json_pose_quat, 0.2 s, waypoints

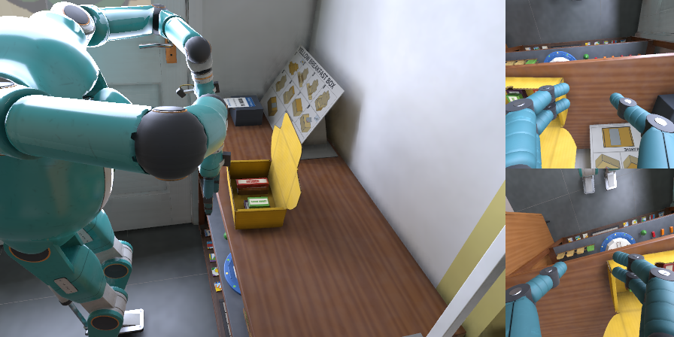R 367 -133 919, 1 -2 -100, 13 99 -2, 61, tips 0 -40 145, 12 38 146, -12 38 146. L 390 211 923, 17 1 -99, 3 100 1, 54, tips 0 36 146, 12 -35 147, -12 -35 147. Base. Camera 321 -808 1533, 17 78 -61, 99 -15 8
{"right": {"position": [0.367, -0.133, 0.919], "rotation": [0.004, 0.065, 0.998, -0.009], "gripper": 0.061, "thumb": [0.000, -0.040, 0.145], "index": [0.012, 0.038, 0.146], "middle": [-0.012, 0.038, 0.146]}, "left": {"position": [0.390, 0.211, 0.923], "rotation": [0.085, 0.018, 0.996, 0.006], "gripper": 0.054, "thumb": [0.000, 0.036, 0.146], "index": [0.012, -0.035, 0.147], "middle": [-0.012, -0.035, 0.147]}, "base": [0.000, 0.000, 0.000]}

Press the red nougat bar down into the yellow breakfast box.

{"right": {"position": [0.378, -0.133, 0.926], "rotation": [0.007, 0.070, 0.997, 0.011], "gripper": 0.051, "thumb": [0.000, -0.032, 0.145], "index": [0.012, 0.030, 0.146], "middle": [-0.012, 0.030, 0.146]}, "left": {"position": [0.395, 0.204, 0.923], "rotation": [0.098, -0.006, 0.995, -0.014], "gripper": 0.064, "thumb": [0.000, 0.044, 0.146], "index": [0.012, -0.043, 0.147], "middle": [-0.012, -0.043, 0.147]}}
